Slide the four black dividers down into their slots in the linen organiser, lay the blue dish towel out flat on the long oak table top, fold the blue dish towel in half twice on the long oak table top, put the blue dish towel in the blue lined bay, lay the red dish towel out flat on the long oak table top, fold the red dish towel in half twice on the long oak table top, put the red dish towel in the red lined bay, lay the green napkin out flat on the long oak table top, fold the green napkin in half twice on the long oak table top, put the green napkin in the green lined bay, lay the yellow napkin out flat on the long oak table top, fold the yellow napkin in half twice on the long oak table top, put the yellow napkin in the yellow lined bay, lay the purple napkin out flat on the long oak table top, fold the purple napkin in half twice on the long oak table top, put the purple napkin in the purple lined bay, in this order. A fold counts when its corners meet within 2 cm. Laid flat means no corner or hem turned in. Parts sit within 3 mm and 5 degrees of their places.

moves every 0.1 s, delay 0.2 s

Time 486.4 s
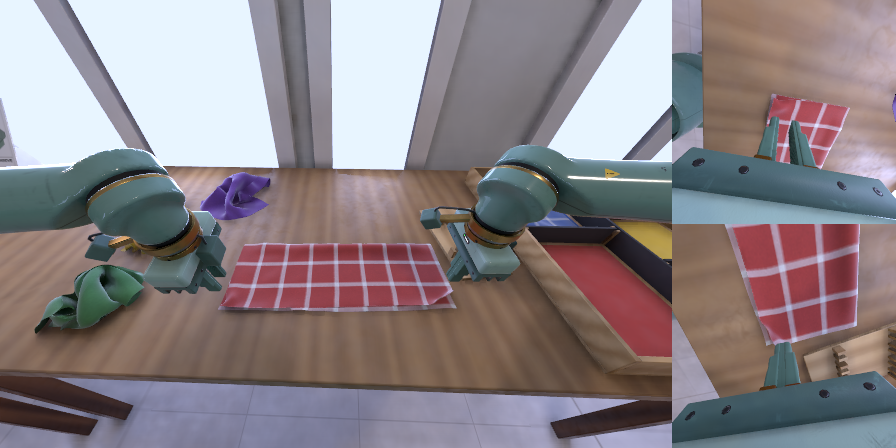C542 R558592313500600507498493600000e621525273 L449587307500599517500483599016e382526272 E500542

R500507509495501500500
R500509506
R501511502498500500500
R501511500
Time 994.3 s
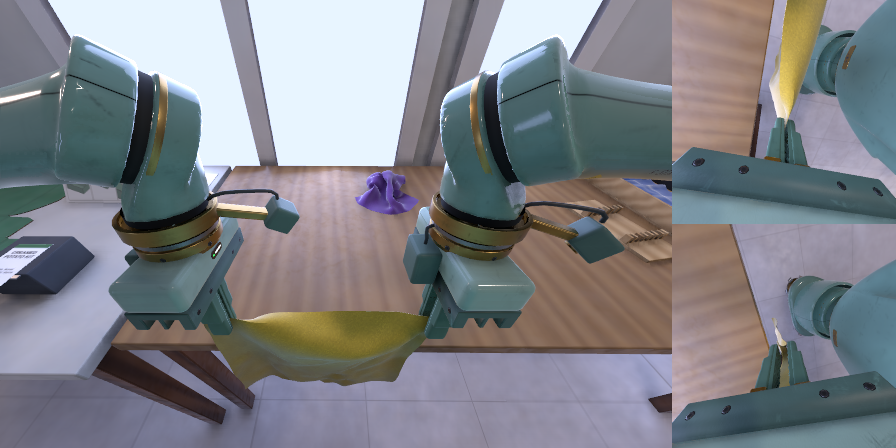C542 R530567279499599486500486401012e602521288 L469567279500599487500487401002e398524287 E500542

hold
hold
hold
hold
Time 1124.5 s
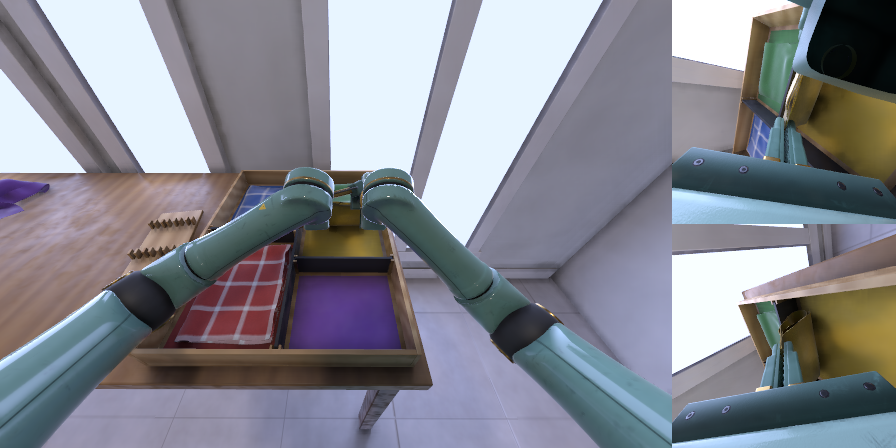C542 R520587363496564577497576436003e573587285 L493586362503565576504576435003e430577292 E500542

R499509487495500500500 L501509488495501500500
R500508488496500500500 L500508489496501500500
R500507491497500500500 L499507491497500500500
R500505494498500500500 L500505493498500500500
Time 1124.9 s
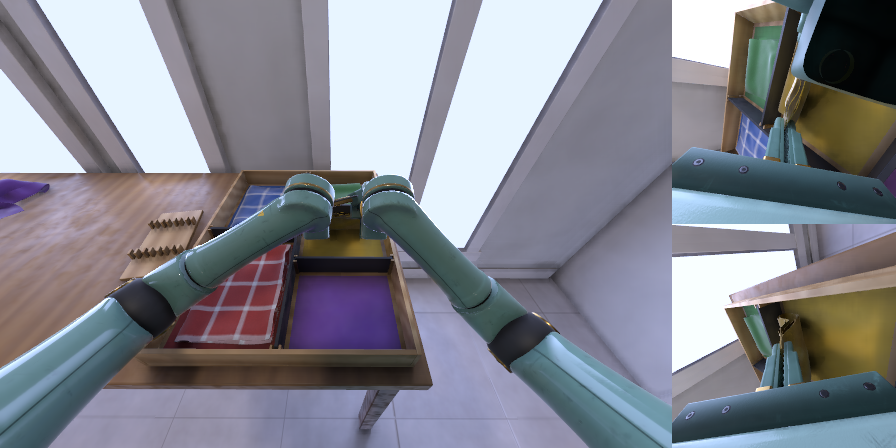C542 R520591357496569572497572430003e572590283 L493590357503570571504571430003e430579290 E500542

hold
hold
hold
hold
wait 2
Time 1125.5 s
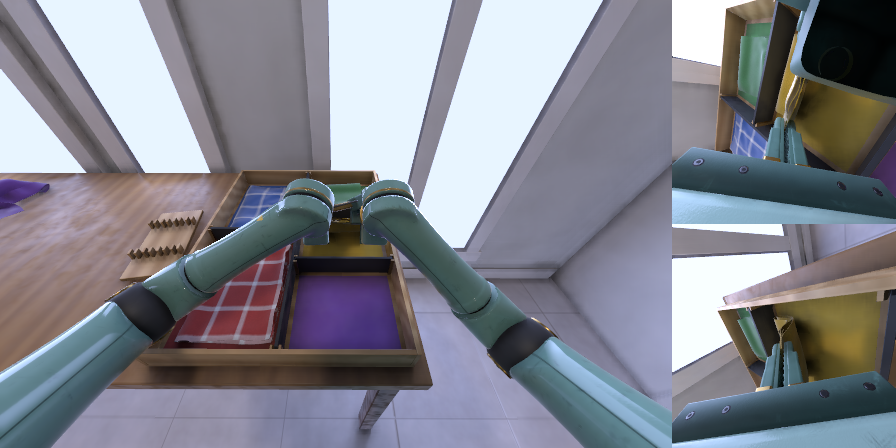C542 R520593355496571570497570429003e572592281 L493592355503572570504570428003e430581289 E500542

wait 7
Le495491504
Le489480509
Le486473512
Le487471511
Le489470510
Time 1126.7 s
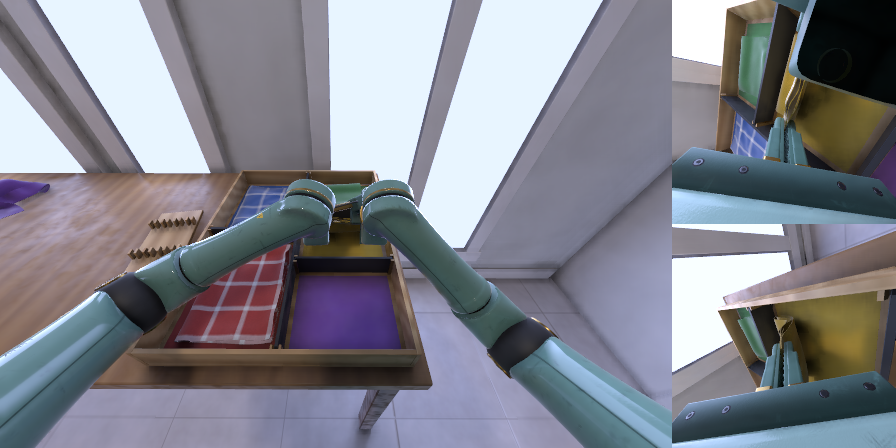C542 R520593355496571570497570429003e572592281 L493592355503571570504570429003e428577291 E500542

hold
L500499499499500500500
Le499496501
hold
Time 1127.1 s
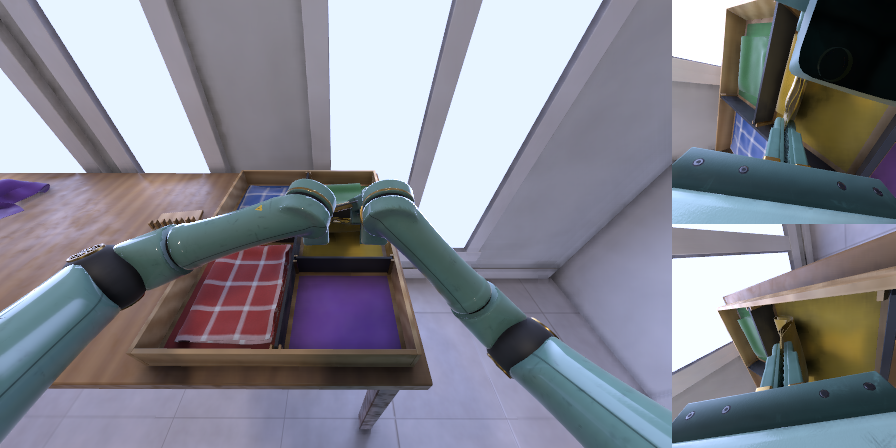C542 R520593355496571570497570429003e572592281 L493592355503572570504570428003e423566295 E500542

hold
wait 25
R500501498499500500500 L500501498499500500500
R500504496498500500500 L499503496498500500500
R500507494496499500500 L499507493497500500500
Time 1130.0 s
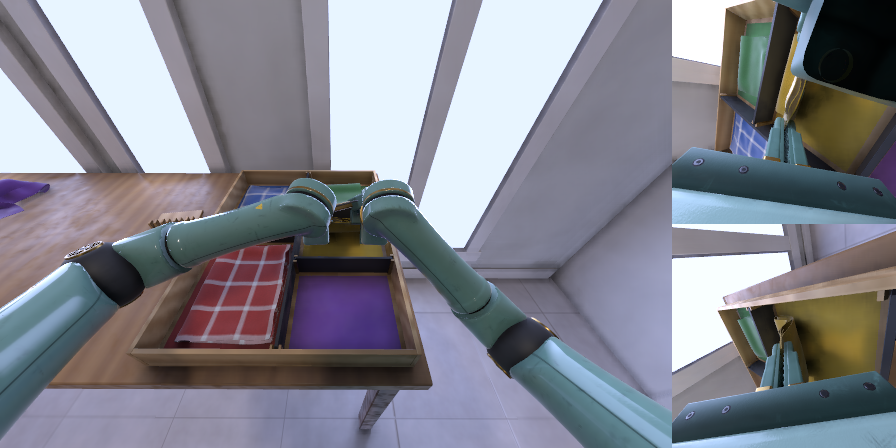C542 R520593355496571570497570429003e572592281 L493592355503572570504569428003e423565295 E500542

R500508492495499500500 L500509490495500500500
R501510491494500500500 L500510490494500500500
R501510490494500500500 L500511490494500500500
R501510490494500500500 L500511490494501500500
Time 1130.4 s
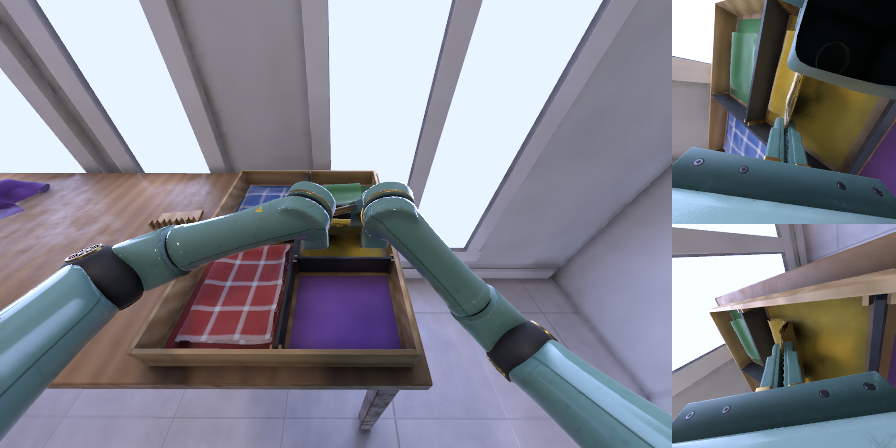C542 R520596353495575566497566425003e572593280 L493595352503575566504566425003e423566295 E500542

R500510491494500499500 L500511490494501500500
R500509492495500499500 L500510491494500500500
R501508492495500500500 L500508492495500500500
R501508492495500500500 L500507493495500500500
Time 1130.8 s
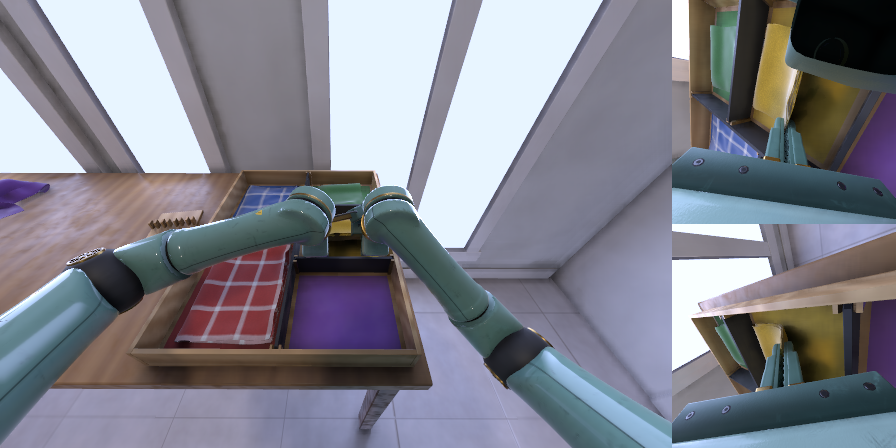C542 R520600349495580560498560420003e571595279 L493600348504580559503559420003e422568294 E500542

R500508492495500500500 L499507493495500500500
R500508493495500500500 L500507493495500500500
R500507494495500500500 L500507494496500500500
R501505495 L500505496497500500500
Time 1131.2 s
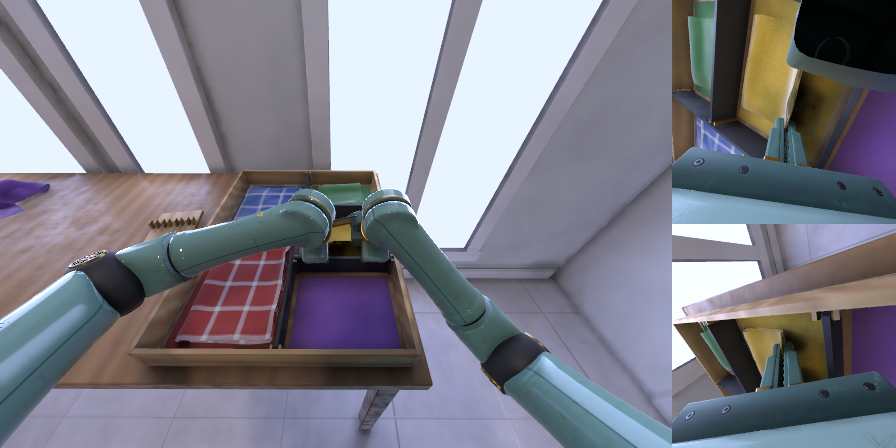C542 R520604346495584554498554416003e570596277 L493604345504585553503553415003e423569294 E500542

R500504496498499500500 L500503497498500500500
L500501498
R500501499499500500500
hold
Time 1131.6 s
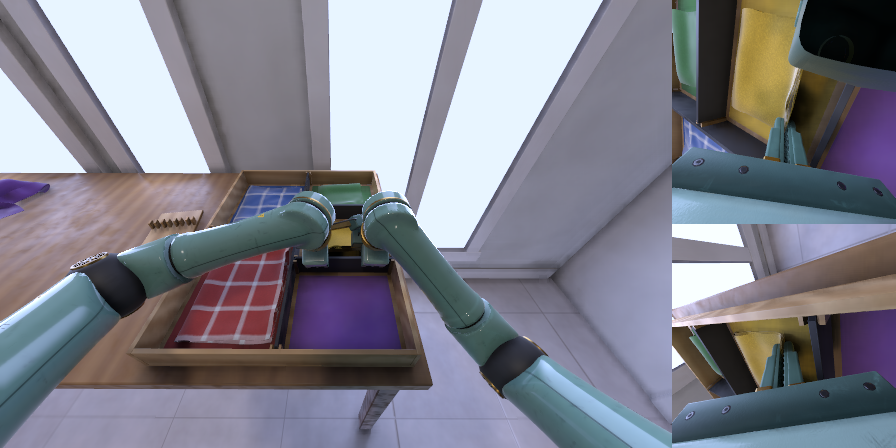C542 R520607344495586550498550413004e569597276 L493606343504587549503549413003e423569294 E500542

hold
R500500500500500500514 L500499499500500500514
hold
L500500500
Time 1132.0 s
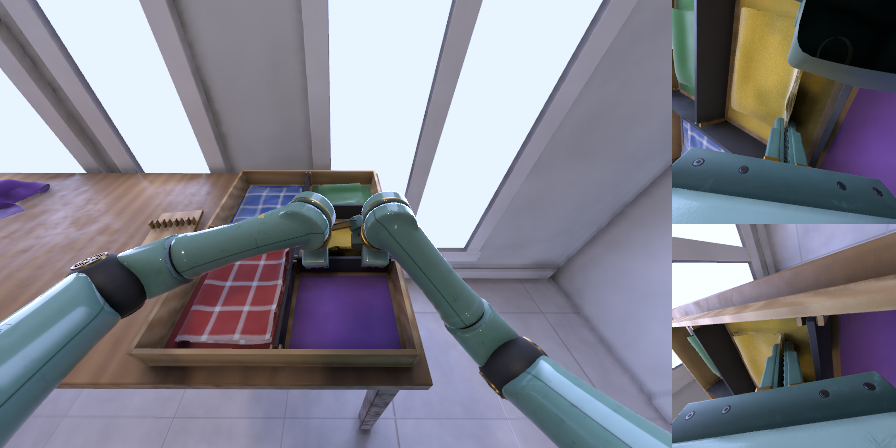C542 R520607344495587550498549413004e569597276 L493606343504587549503549413006e423569294 E500542

R500499499
hold
hold
hold
hold
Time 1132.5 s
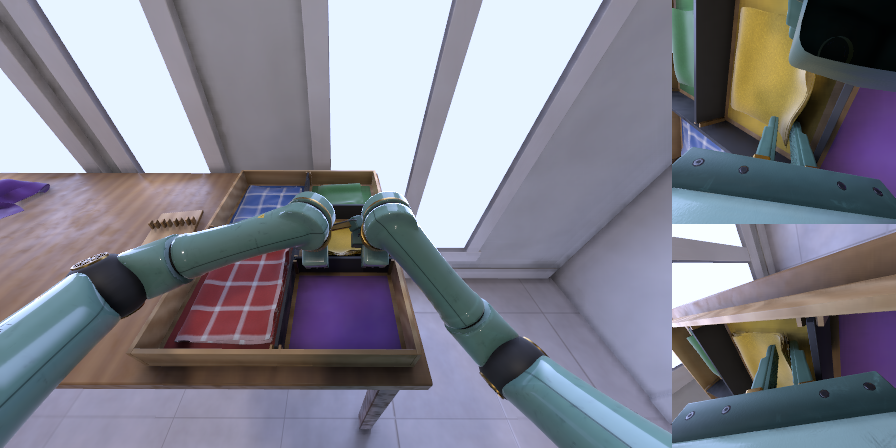C542 R520607344495587549498549413018e569597276 L493606343504587549503549413017e423569293 E500542

R500498499 L500497499
R500497498 L500496498
R500494497 L500494497
R500493496e500498502 L501493496
R500492495 L501492496
R500491495 L500491496
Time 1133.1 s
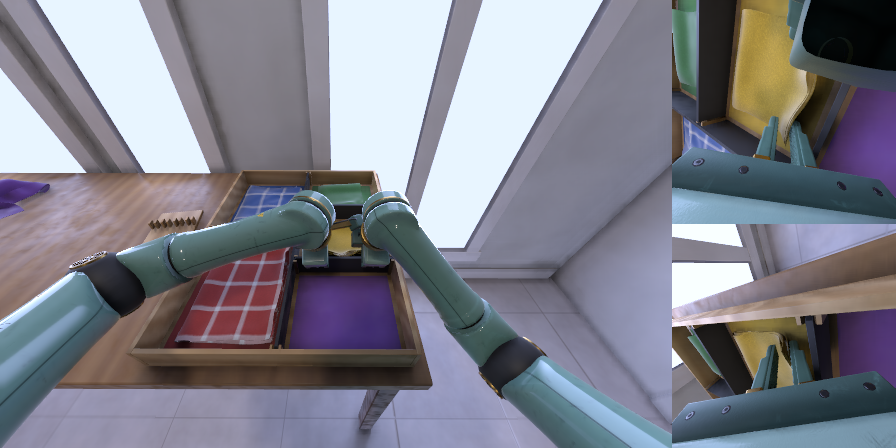C542 R520606343495587549498549413018e569597276 L493605342504587549503549413017e422569294 E500542

R500490495 L499491495
R500490496 L499490495
R500489496499500500500 L500489496499500500500
R500487496 L501487496
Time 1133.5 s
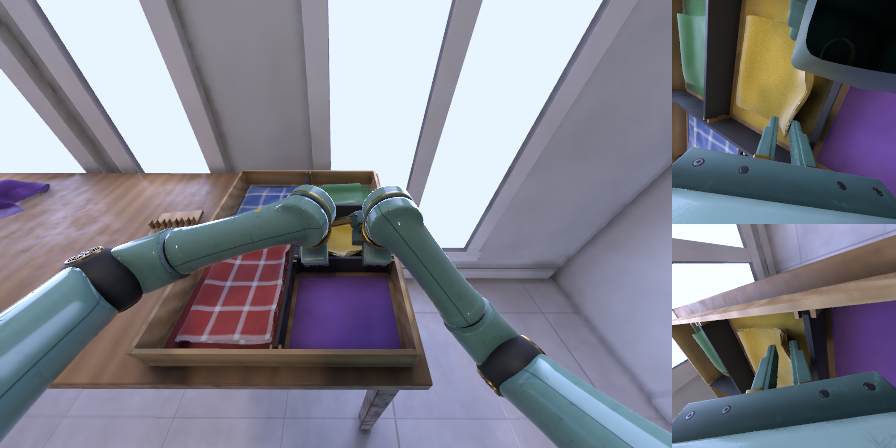C542 R520602341495587549498549413018e568597277 L493602341504587549503549413017e422567294 E500542

R500487497499500500500e497495506 L501486496499501500500
R500487497499500500500e501491509 L500486497498500500500
R499486500497500500500e506484514 L500485501497500500500
R499484504496500500500e510477519 L500484504497500500500
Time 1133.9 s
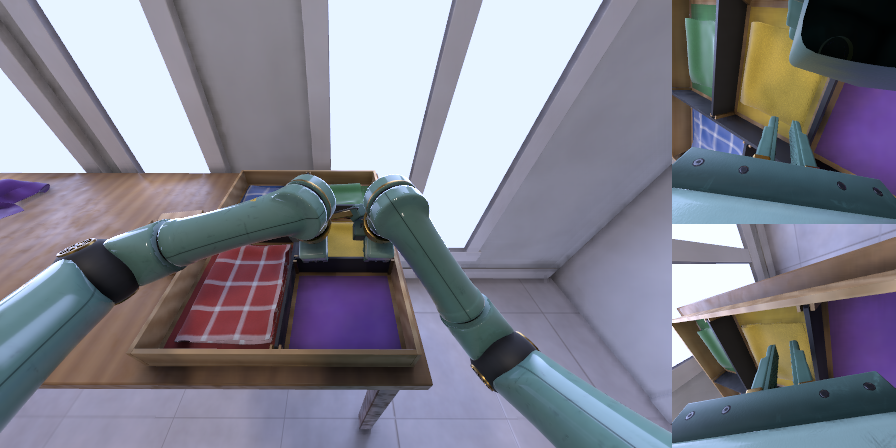C542 R520597340495587548498548413018e566595279 L493596339505588548503548412017e422563295 E500542

R500485506496500500500e513473520 L500485505497500500500
R500485505496500500500e514473519 L501486505496500500500
R500488504497500500500e511478514 L501489504497500500500
R501492503e507485508 L500493502498500500500
